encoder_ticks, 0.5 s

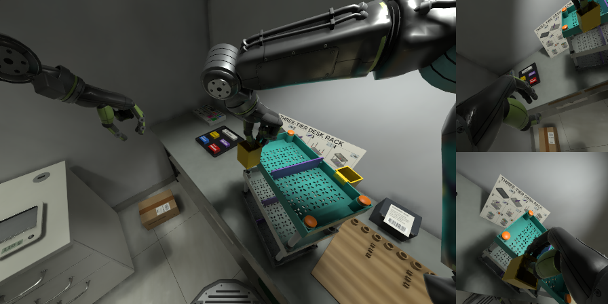R joints 132 11 -113 98 106 -103 133, 434 -79 414, -6 -3 -100, 49 -87 0, 5, tips 15 35 124, 24 55 126, 6 56 125, -10 40 58, -21 40 53. L joints 122 69 -97 107 108 -71 -1, 452 272 437, 0 0 -100, -77 64 0, 26, tips 15 -26 124, 24 -67 125, 6 -67 125, -10 -41 66, -21 -39 59. Torso joints 473. Base. Head 0 43. Camera 106 3 687, 73 0 -68, 0 -100 0
3548,2172,765,3164,3252,877,3558,5,15,35,124,24,55,126,6,56,125,-10,40,58,-21,40,53,3431,2837,941,3260,3275,1241,2041,26,15,-26,124,24,-67,125,6,-67,125,-10,-41,66,-21,-39,59,473,0,0,2048,2048,2536

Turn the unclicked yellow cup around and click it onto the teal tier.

3577,2248,822,3235,3170,925,3348,0,17,51,118,22,46,123,6,49,122,-10,41,56,-21,41,51,3431,2836,941,3260,3275,1242,2041,27,15,-26,124,25,-68,125,6,-67,125,-10,-41,65,-20,-39,59,473,0,0,2048,2049,2536
